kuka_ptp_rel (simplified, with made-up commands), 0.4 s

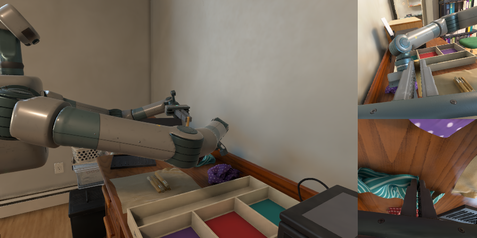R joints 76 29 -79 67 -73 69 -59, 742 -97 22, -1 58 -82, -100 0 1, 4. L joints 68 17 -47 64 125 -73 -66, 714 -61 241, -17 -97 -18, -98 17 0, 13. Torso joints 581. Base. Camera 158 -876 423, 52 84 -18, 85 -52 2

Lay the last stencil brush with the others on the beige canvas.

R: PTP_REL {A1 0.34, A2 -0.79, A3 0.04, A4 -1.89, A5 -0.05, A6 0.58, A7 -1.05}
R: GRIP(0.0)
L: PTP_REL {A1 -0.05, A2 0.04, A3 -0.01, A4 0.24, A5 -0.04, A6 0.12, A7 0.11}
L: GRIP(0.0)
